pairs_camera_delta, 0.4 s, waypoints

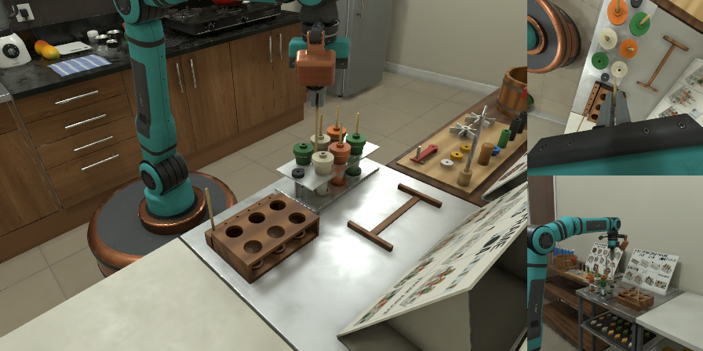R 111 -157 769, 5 83 56, 98 7 -19, 5. Camera 570, -5 -82 -56

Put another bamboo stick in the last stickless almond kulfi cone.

position x=+17 y=-5 z=+9 rotation rx=+0.3 ry=+0.2 rz=-0.2 grip=-5
